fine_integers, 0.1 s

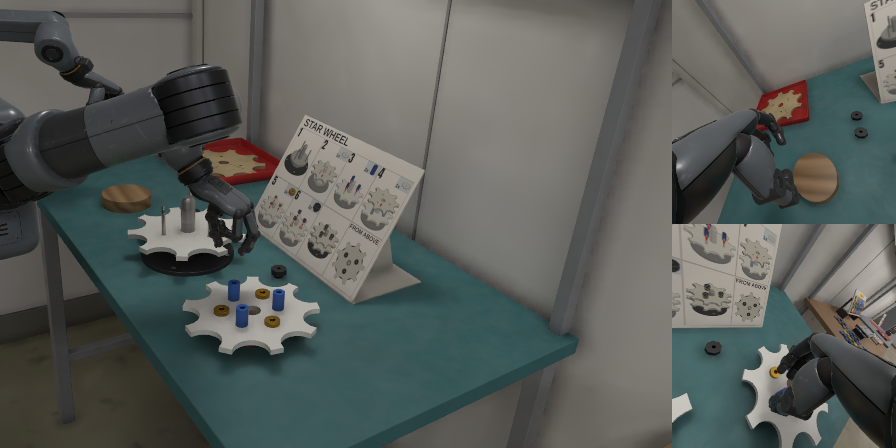R 427 -237 994, 3 1 -100, 52 -85 1, 33, tips 17 22 124, 26 71 125, 6 73 125, -13 40 67. L 458 303 1073, 5 -14 -99, -95 -31 -1, 21, tips 17 -20 108, 26 -72 109, 6 -44 74, -13 -40 66. Base. Camera -216 -1130 1539, 65 64 -41, 72 -68 9
42665,-23715,99377,30230,8461,452,3323,1683,2209,12395,2568,7070,12494,560,7294,12470,-1311,4032,6665,45839,30262,107267,24686,-17931,1917,2101,1692,-2036,10794,2629,-7223,10870,560,-4353,7443,-1309,-4000,6626,0,0,0

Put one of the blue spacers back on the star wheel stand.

41346,-26676,98967,30596,6860,17,2819,1683,2309,12395,2568,6970,12494,560,7094,12470,-1311,4032,6765,46414,33602,107552,24240,-18599,1802,2097,1684,-2041,10800,2591,-7223,10873,560,-4432,7375,-1315,-3999,6636,2,0,5
